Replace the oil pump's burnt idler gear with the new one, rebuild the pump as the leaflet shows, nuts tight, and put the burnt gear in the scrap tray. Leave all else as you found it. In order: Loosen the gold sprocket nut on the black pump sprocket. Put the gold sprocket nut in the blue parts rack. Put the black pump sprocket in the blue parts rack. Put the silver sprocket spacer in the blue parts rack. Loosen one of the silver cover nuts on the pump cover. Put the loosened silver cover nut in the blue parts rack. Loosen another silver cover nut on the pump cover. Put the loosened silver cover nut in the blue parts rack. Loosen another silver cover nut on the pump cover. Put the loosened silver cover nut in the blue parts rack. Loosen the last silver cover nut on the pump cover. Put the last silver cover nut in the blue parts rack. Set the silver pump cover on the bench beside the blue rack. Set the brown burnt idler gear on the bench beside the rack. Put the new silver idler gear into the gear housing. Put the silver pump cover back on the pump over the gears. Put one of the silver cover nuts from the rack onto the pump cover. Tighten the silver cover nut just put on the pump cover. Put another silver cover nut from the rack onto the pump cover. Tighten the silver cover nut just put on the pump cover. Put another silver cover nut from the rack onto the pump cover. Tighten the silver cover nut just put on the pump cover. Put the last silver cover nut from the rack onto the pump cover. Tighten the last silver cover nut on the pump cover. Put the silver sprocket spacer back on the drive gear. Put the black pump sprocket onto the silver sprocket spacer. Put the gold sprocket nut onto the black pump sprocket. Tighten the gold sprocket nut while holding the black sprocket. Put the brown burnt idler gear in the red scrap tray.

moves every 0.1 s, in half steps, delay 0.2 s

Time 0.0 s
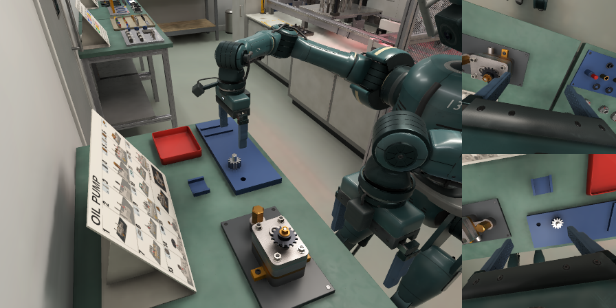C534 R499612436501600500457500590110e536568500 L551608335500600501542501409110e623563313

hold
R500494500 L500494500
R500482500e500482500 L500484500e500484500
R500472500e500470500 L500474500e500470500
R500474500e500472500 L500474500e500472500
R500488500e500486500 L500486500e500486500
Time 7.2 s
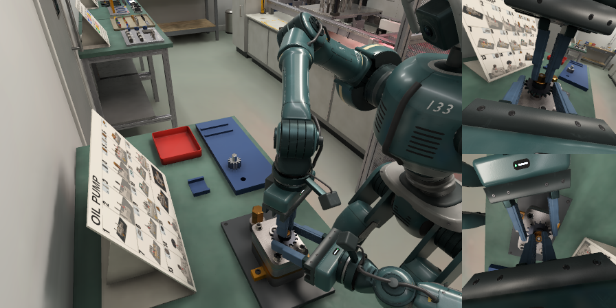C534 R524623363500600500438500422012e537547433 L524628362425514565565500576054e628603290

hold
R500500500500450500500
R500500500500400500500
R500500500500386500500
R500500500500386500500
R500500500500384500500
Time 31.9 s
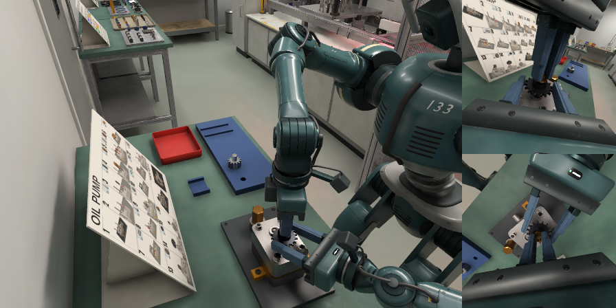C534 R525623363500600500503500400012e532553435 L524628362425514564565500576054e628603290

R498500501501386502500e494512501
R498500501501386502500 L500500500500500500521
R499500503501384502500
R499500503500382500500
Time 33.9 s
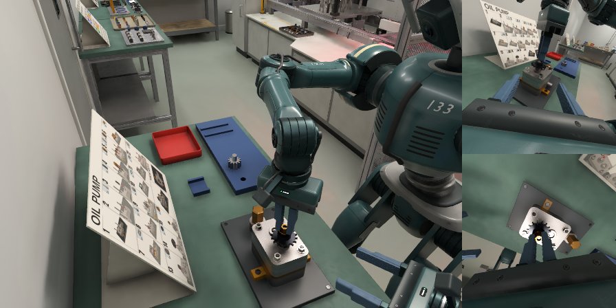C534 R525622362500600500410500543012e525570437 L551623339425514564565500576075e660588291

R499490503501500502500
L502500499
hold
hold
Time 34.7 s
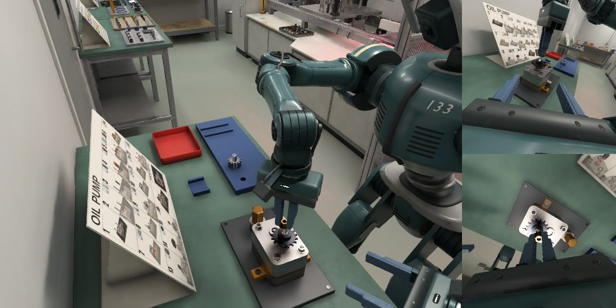C534 R524618363500600500410500543012e525569438 L553622337425514564565500576075e663586293

R485476606500526500500e471482605
R483486623501530497500e475490621
R483494630501532497500
R484498630502532499500
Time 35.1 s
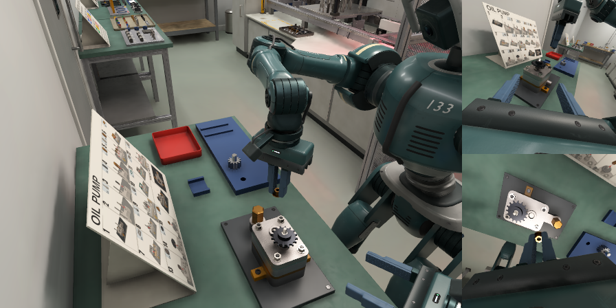C534 R522612382499600499418500557012e520564453 L553622337425514564565500576075e663585292

R484500630502532499500
R483502630502532499500e517506627
R483506630502532499500e528512626
R484510632502532499500e538522623
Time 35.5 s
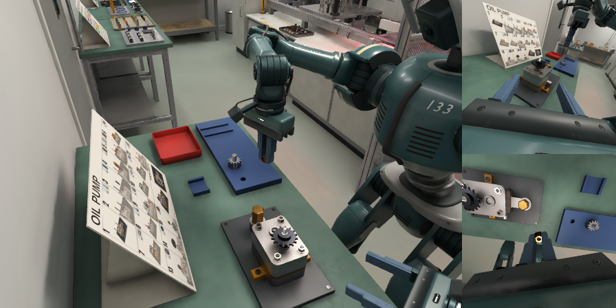C534 R519612411500600499434501575012e519564482 L553622337425514564565500576075e663586293

R483516630503532501500e548526617
R483520630503532501500e559528611
R483526630502532499500
R483532630502532499500
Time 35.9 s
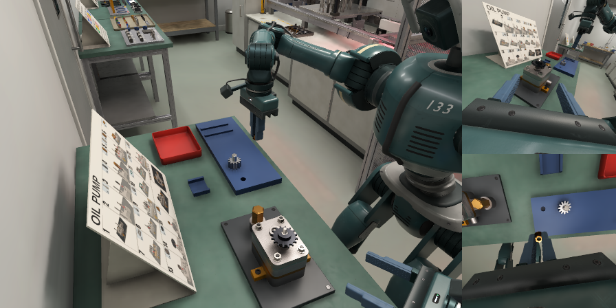C534 R516614439500600500454500589012e527568509 L553622337425514564565500576075e663586293

R484544625502530499500
R487558617503528501500
R489578604503524501500
R491592587503520501500
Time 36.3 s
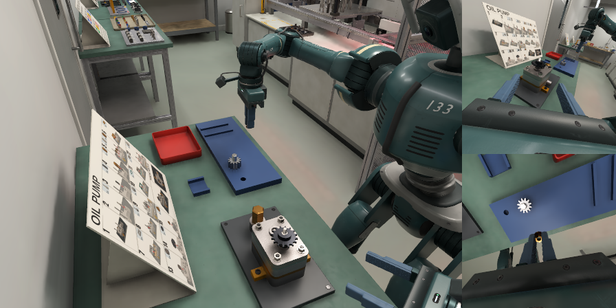C534 R512623467500600499476501597012e544577531 L553622337425514564565500576075e663586293

R491590555501512502500
R497580527500506500500
R499558510
R499536503
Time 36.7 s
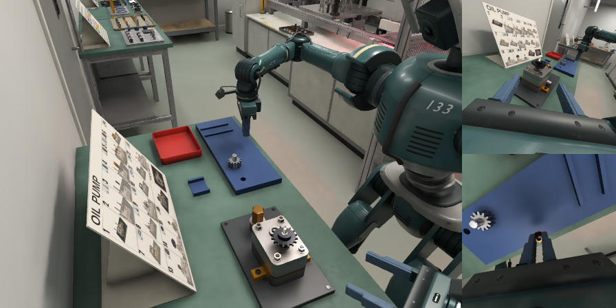C534 R511642482500600500488500599012e557584540 L553622337425514564565500576075e663586293

R500522500
R499512498
R499506498
R500504500501500502510
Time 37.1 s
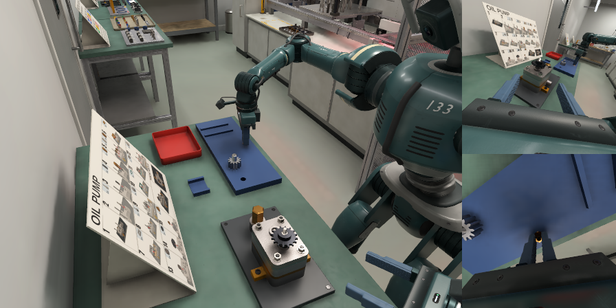C534 R511650483500600500489500599012e557585540 L553622337425514564565500576075e663586293

R500502500501500502508
hold
hold
hold
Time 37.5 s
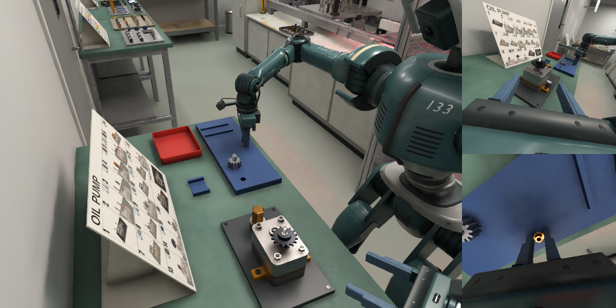C534 R510650483500600500489500599020e557585540 L553622337425514564565500576075e663586293

hold
R502474499
R502446495
R503420476
R506402453499500498503
R510406426e447470465
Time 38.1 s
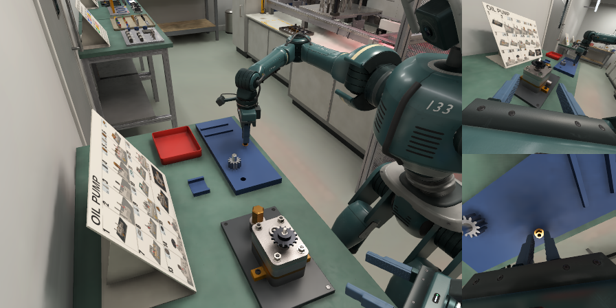C534 R511645482499600500489500599020e557585540 L553622337425514564565500576075e663586293

R511420403e429458450
R512436389500500500500
R514452380497500499503
R516464375
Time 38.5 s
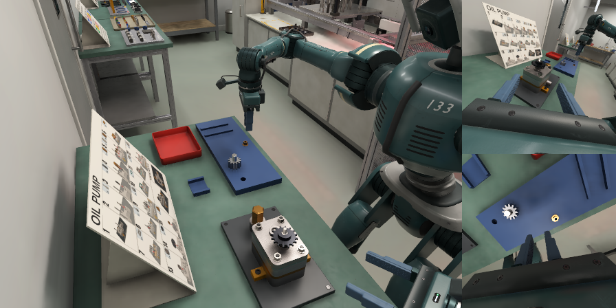C534 R512625468500600500489500599023e546579533 L553622337425514564565500576075e663586292

R516472372
R516480372e440458391
R516486372497500499504
R516490372
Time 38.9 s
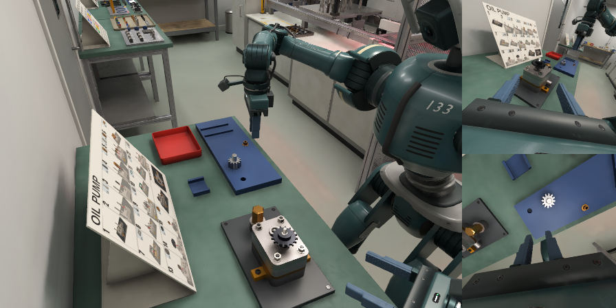C534 R515616441500600500489500599026e529570513 L553622337425514564565500576075e663586293

R516494372
R516496372
R516498372497498499504e493484379
R515502373
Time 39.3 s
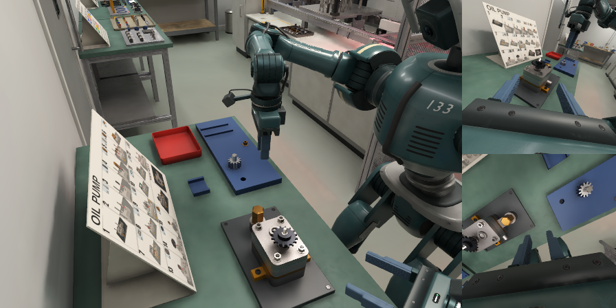C534 R519613409500600501489499599030e519563479 L553622337425514564565500576075e663586292

R515504373498500501500
R516512375
R513518383498500501503
R509528408
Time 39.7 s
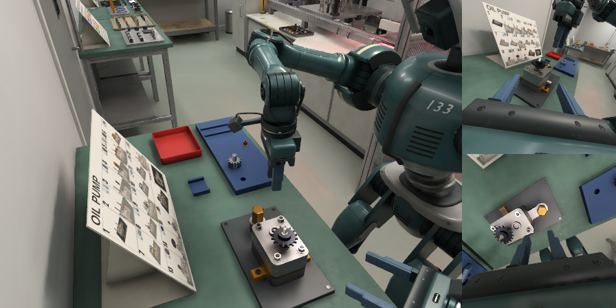C534 R522613384500600500489500599034e520562458 L553622337425514564565500576075e663586293

R506536440
R499540473
R496540493
R497530499
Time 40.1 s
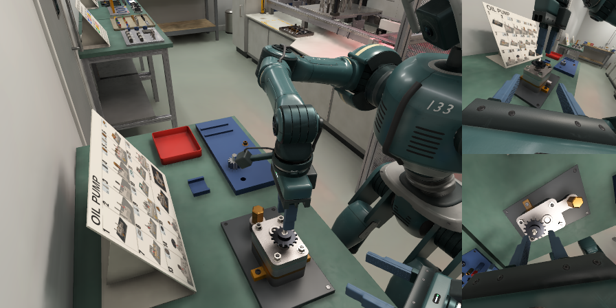C534 R525619364500600500489500599037e525566438 L553622337425514564565500576075e663586293

R497518499500500500500
R498510501
R498506501500500500480
hold
